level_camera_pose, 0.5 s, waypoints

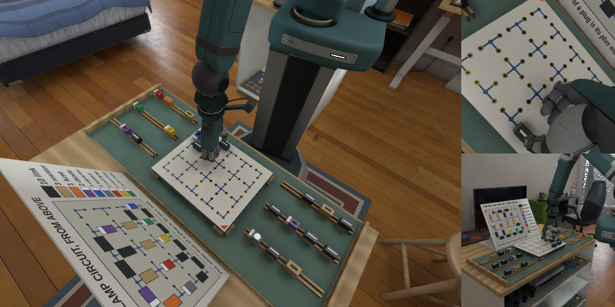R 6 518 398, 34 80 50, -45 60 -66, 19, tips 15 42 123, 23 76 99, 5 77 104. Base. Camera 599, 4 83 56, 100 -5 0
R501629350534580550455560434019t500500500i500500500m500500500 B500500500

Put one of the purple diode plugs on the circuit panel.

R460625360534580550455560434020t501500500i500501500m500501500
